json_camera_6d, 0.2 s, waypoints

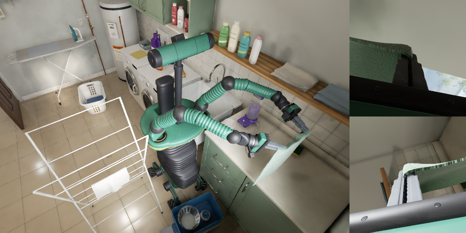R 555 163 999, 97 23 9, -22 67 71, 3. L 740 75 1082, 35 78 -52, 4 -57 -82, 3. Base. Camera 2173, -1 -70 -72
{"right": {"position": [0.555, 0.163, 0.999], "rotation": [-0.100, 0.709, -0.699, -0.223, 0.668, 0.710], "gripper": 0.003}, "left": {"position": [0.740, 0.075, 1.082], "rotation": [0.935, -0.268, 0.233, 0.043, -0.567, -0.823], "gripper": 0.003}, "base": [0.000, 0.000, 0.000]}

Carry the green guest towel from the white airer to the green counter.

{"right": {"position": [0.601, 0.178, 1.001], "rotation": [-0.212, 0.698, -0.684, -0.155, 0.666, 0.729], "gripper": 0.000}, "left": {"position": [0.787, 0.087, 1.088], "rotation": [0.876, -0.360, 0.321, 0.034, -0.618, -0.786], "gripper": 0.000}, "base": [0.000, 0.000, 0.000]}
